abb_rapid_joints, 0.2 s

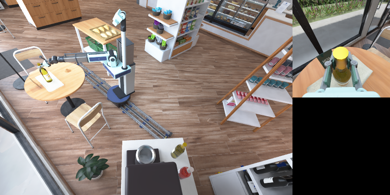R joints 21 91 111 112 -11 -24 12, 877 -339 258, 84 -40 -37, -44 -90 0, 27. Torso joints 586. Base. Camera 738 1436 1411, -45 -43 -78, -77 62 11
MoveAbsJ [21.2,91.4,110.7,111.6,-10.9,-23.6,11.9], vmax, fine, tool0;
g_MoveTo 26.6;
Set_torso [586.0];
Set_base [0.0,0.0,0.0];

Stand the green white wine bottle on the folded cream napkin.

MoveAbsJ [21.1,91.5,110.6,111.5,-11.4,-24.0,12.4], vmax, fine, tool0;
g_MoveTo 0.0;
Set_base [0.1,0.1,0.0];
